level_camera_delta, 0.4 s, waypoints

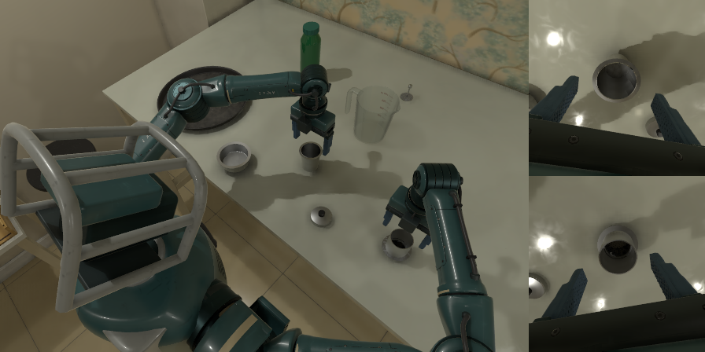R 267 713 336, 0 100 0, 74 0 -67, 80. L 74 700 616, 0 100 0, 74 0 -67, 92. Base. Camera 812, -7 81 58, 100 8 0

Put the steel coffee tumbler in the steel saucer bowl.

L500545501500500500500
